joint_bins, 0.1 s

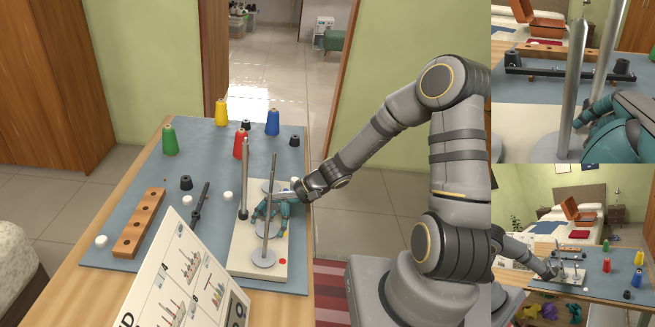R joints 91 34 31 130 78 33 -99, 357 -197 49, 27 54 -80, 89 -45 1, 45, tips 13 0 104, 12 78 105, 5 37 61. Torso joints 530. Base. Camera 362 376 662, 8 -80 -59, -99 -11 3

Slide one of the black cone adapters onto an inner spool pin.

129 114 130 131 125 134 140 121 128 130 128 128 126 128 128 128 128 128 128 128 128
